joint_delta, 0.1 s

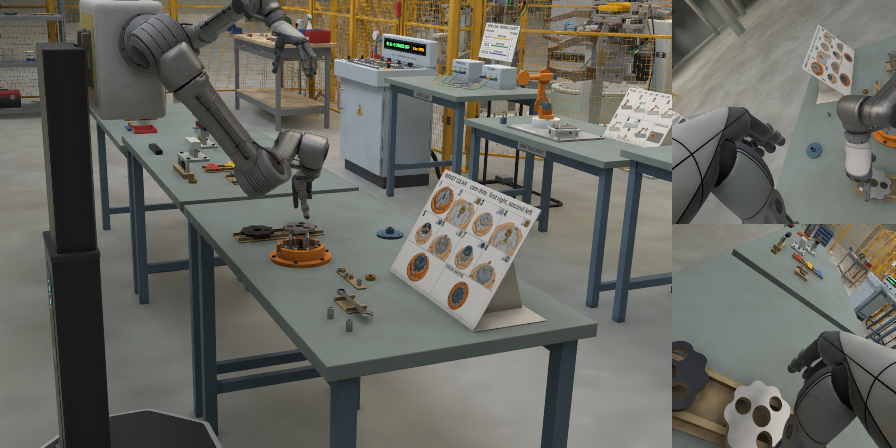R joints 33 13 -52 89 49 -63 -23, 549 78 74, 0 0 -100, 16 99 0, 74, tips 9 -10 133, 16 112 134, 7 47 80, -11 44 71. L joints 49 64 -26 128 82 -79 17, 568 212 467, 0 0 -100, -64 77 0, 104, tips 9 10 133, 25 -112 135, 6 -113 135, -11 -113 131. Torso joints 937. Base. Camera -314 -2210 743, 38 88 -28, 92 -39 2

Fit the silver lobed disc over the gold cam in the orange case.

R498499499494499506495499t500500500i500500500m500500500r500500499 L500500500500500500500500 B500500500
